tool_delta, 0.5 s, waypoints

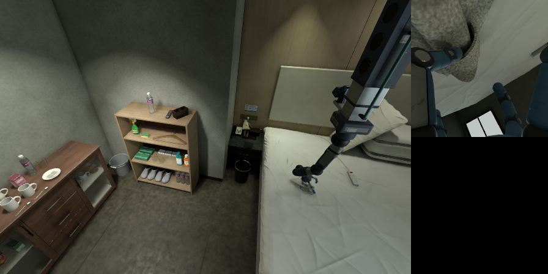R 1041 1463 1194, 65 75 -9, 75 -66 -11, 70, tips 0 -43 147, 113 0 131, 0 43 147, -114 0 129. Base. Camera 1529, 0 60 80, 100 0 0

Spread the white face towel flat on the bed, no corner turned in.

R518502501506519476501t500499500i502500498m500499500r500500500 B500500500
